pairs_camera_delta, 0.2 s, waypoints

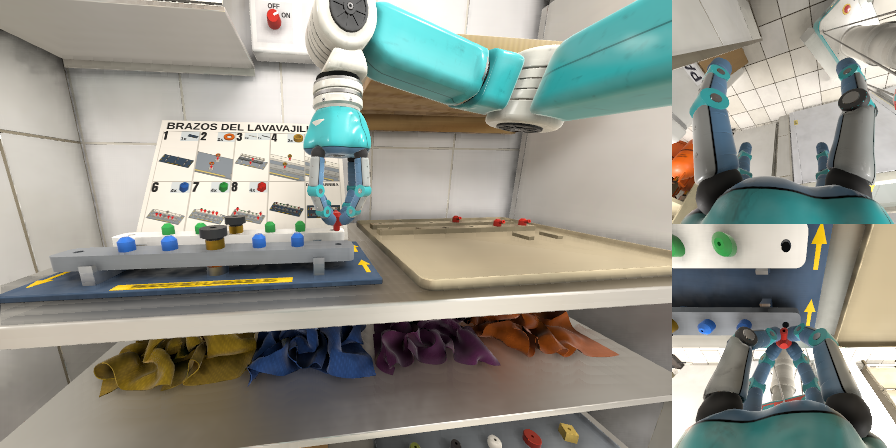R 1 -12 299, -1 98 20, 78 13 -61, 11, tips 0 -12 123, 12 0 123, 0 13 122, -13 0 123. L -404 28 -101, 0 98 20, 83 -11 55, 126, tips 0 73 123, 73 0 123, 0 -73 123, -73 0 123. Base. Head -34 12. Camera 133, 0 -98 -20

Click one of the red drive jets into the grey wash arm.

R: position x=+2 y=+8 z=+2 rotation rx=+0.0 ry=+0.5 rz=+0.1 grip=-11 thumb thumb_x=+0 thumb_y=+13 thumb_z=-8 index index_x=-20 index_y=-1 index_z=-12 middle middle_x=+0 middle_y=-18 middle_z=-11 ring ring_x=+19 ring_y=-1 ring_z=-11 | L: position x=+0 y=+0 z=+0 | base forward=+0 left=+0 turn_left=+0.0
